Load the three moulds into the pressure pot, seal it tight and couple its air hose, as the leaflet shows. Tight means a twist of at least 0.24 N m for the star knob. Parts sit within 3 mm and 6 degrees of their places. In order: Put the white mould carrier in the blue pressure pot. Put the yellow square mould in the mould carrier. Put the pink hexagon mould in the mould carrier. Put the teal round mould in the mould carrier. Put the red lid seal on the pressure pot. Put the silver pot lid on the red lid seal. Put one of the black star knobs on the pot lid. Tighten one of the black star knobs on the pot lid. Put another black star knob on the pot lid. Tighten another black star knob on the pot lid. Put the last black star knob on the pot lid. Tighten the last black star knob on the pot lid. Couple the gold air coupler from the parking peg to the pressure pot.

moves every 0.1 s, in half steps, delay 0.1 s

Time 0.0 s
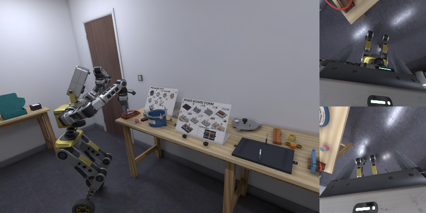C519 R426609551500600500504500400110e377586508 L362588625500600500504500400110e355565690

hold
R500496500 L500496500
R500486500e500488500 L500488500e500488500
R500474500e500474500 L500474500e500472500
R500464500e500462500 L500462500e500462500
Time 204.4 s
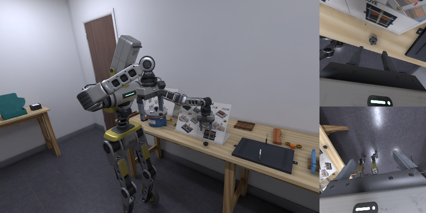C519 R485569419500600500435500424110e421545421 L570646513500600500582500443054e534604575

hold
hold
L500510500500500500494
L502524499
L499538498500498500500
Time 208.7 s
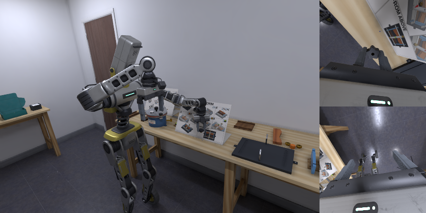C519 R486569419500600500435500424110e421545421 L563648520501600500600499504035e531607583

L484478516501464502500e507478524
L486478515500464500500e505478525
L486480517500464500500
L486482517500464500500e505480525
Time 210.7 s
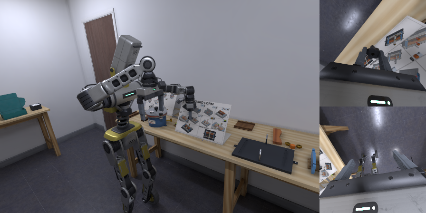C519 R486569419500600500435500424110e421545421 L547630540500600500509500600035e530589609

L486494520500464500500
L486494520500464500500
L485494522501464502500
L485494522501464502500
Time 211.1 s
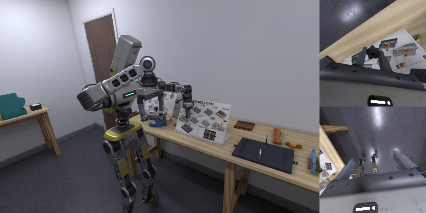C519 R486569419500600500435500424110e421545421 L543629544500600500481500598035e528585614

L485496522500464500500
L485496522500464500500
L487494521500462500500
L487494521500462500500
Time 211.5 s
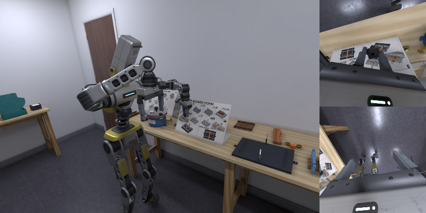C519 R486569419500600500435500424110e421545421 L540628549500600500454500589035e525580619

L487494521500464500500
L488494523500464500500
L487494521501464502500
L487492521500464500500
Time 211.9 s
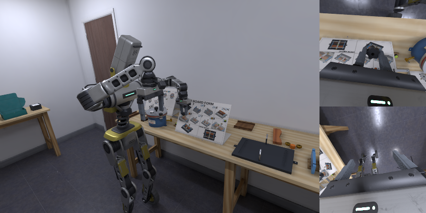C519 R486569419500600500435500424110e421545421 L537627554500600500432500573035e522572624

L487492521500464500500
L485494522500464500500
L487494521500464500500
L487494521500464500500
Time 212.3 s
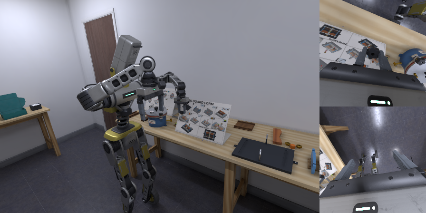C519 R486569419500600500435500424110e421545421 L535625558500600500416500554035e519564627

L486494520499464503500
L487492519498468501500
L489494518500472500500
L491496512500478500500
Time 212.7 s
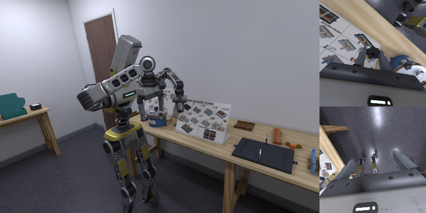C519 R486569419500600500435500424110e421545421 L531624563500600500404500528035e512553631

L493498508500486500500
L497500506500494500500
L499500503
hold
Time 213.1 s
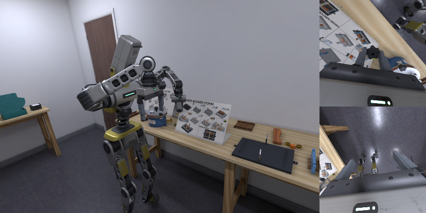C519 R486569419500600500435500424110e421545421 L530624564500600500402500522035e511551631

hold
B497500500
B491500500
B482500500
B472500500
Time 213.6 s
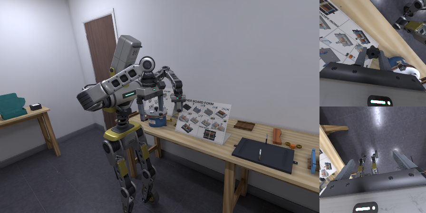C519 R484569421500600500435500424110e418545424 L529624566500600500402500522035e508551634

B462500500
B454500500
B448500500
B443500500
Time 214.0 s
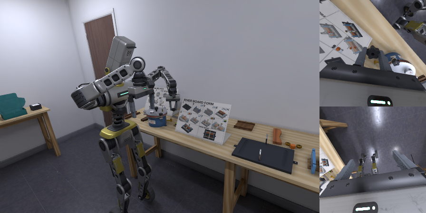C519 R473569430500600500435500424110e408545432 L518624575500600500402500522035e498551642

B438500500
B434500500
B432500500
B432500500
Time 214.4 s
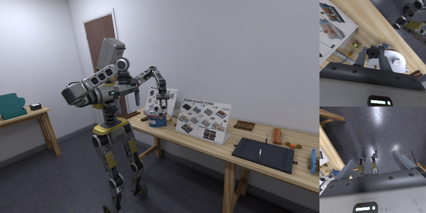C519 R449569450500600500435500424110e381545454 L494624595500600500402500522035e471551665

B433500500
B436500500
B439500500
B444500500
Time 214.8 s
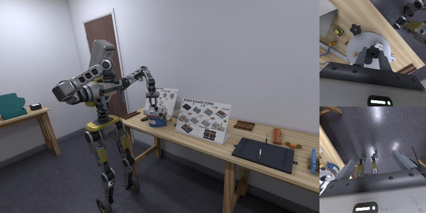C519 R430568467500600500435500424110e365545469 L474624612500600500402500522035e455551679

B450500500
B457500500
B465500500
B474500500
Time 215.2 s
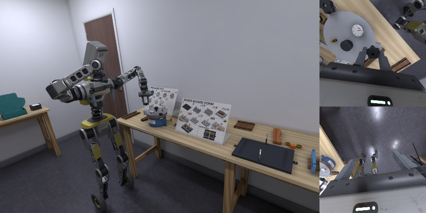C519 R411568483500600500435500424110e345545486 L456623628500600499402500522035e435551696

B484500500
B493500500
hold
hold
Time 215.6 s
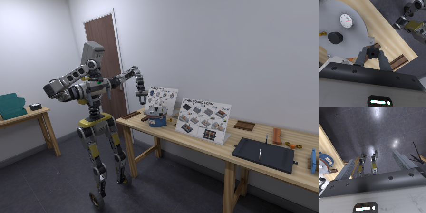C519 R406568487500600500435500424110e341545488 L451623632500600500402500522035e431551699

hold
hold
L500506500
L502514499
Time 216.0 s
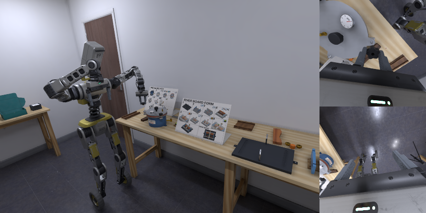C519 R407569486500600500435500424110e342545488 L451624631500600500402500522035e432551698

L502524499
L502530499
L504532500
L503532498
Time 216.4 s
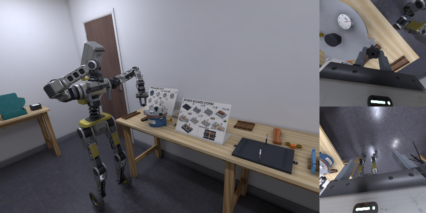C519 R406569486500600500435500424110e341545488 L452628631500600500402500522035e433553698

L502530499
L500524500
L500518500
L499514498
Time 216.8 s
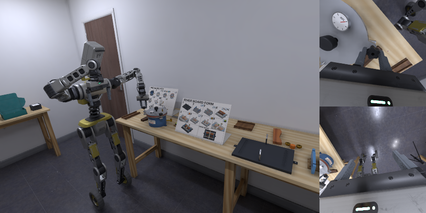C519 R407569487500600500435500424110e341545488 L452635631500600500402500522035e436556697

L500510500
L500508500
L500510500
L500512500
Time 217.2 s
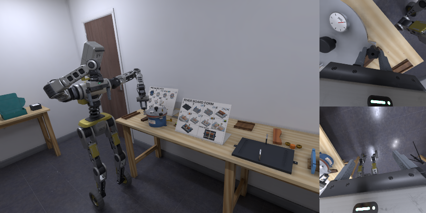C519 R406568486500600500435500424110e341545488 L452637631500600500402500522035e436557697

L500514500
L499514498
hold
hold
